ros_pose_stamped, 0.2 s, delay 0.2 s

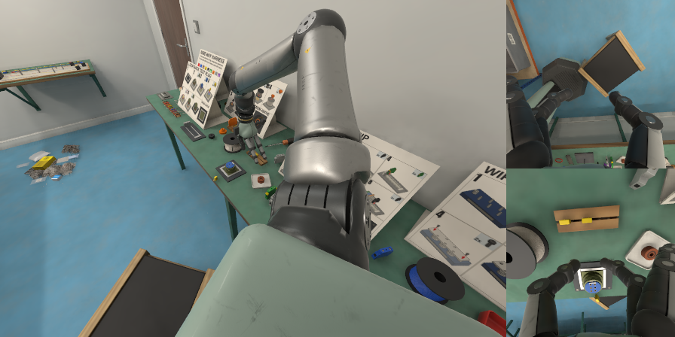R 419 -648 80, -1 1 -100, -90 43 1, 29, tips 0 -25 144, 23 100 131, 0 22 146, -23 102 129. L 454 148 214, 0 0 -100, 82 -57 0, 57, tips 0 38 145, 23 -102 130, 0 -36 146, -23 -99 133. Base. Head -63 43. Camera 92 -76 588, 33 -64 -69, -89 -46 0
right_pose: {position: {x: 0.4187, y: -0.6475, z: 0.0801}, orientation: {x: 0.534, y: -0.846, z: -0.007, w: 0.001}}
right_gripper: {position: 0.0293}
right_thumb: {thumb_x: 0.0000, thumb_y: -0.0251, thumb_z: 0.1445}
right_index: {index_x: 0.0230, index_y: 0.1002, index_z: 0.1313}
right_middle: {middle_x: 0.0000, middle_y: 0.0219, middle_z: 0.1459}
right_ring: {ring_x: -0.0230, ring_y: 0.1019, ring_z: 0.1293}
left_pose: {position: {x: 0.4542, y: 0.1479, z: 0.2138}, orientation: {x: -0.886, y: -0.463, z: 0.000, w: 0.001}}
left_gripper: {position: 0.0565}
left_thumb: {thumb_x: 0.0000, thumb_y: 0.0381, thumb_z: 0.1445}
left_index: {index_x: 0.0230, index_y: -0.1022, index_z: 0.1296}
left_middle: {middle_x: 0.0000, middle_y: -0.0361, middle_z: 0.1462}
left_ring: {ring_x: -0.0230, ring_y: -0.0987, ring_z: 0.1326}
base: {forward: 0.0000, left: 0.0000, turn_left: 0.000}
head: {pan: -1.094, tilt: 0.756}

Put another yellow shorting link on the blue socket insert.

right_pose: {position: {x: 0.3940, y: -0.6972, z: 0.0841}, orientation: {x: 0.534, y: -0.846, z: -0.002, w: 0.000}}
right_gripper: {position: 0.0207}
right_thumb: {thumb_x: 0.0000, thumb_y: -0.0222, thumb_z: 0.1446}
right_index: {index_x: 0.0230, index_y: 0.1024, index_z: 0.1288}
right_middle: {middle_x: 0.0000, middle_y: 0.0197, middle_z: 0.1464}
right_ring: {ring_x: -0.0230, ring_y: 0.1025, ring_z: 0.1293}
left_pose: {position: {x: 0.4543, y: 0.1485, z: 0.2137}, orientation: {x: -0.886, y: -0.463, z: 0.000, w: 0.001}}
left_gripper: {position: 0.0572}
left_thumb: {thumb_x: 0.0000, thumb_y: 0.0386, thumb_z: 0.1444}
left_index: {index_x: 0.0230, index_y: -0.1022, index_z: 0.1297}
left_middle: {middle_x: 0.0000, middle_y: -0.0365, middle_z: 0.1463}
left_ring: {ring_x: -0.0230, ring_y: -0.1028, ring_z: 0.1286}
base: {forward: 0.0001, left: 0.0000, turn_left: 0.000}
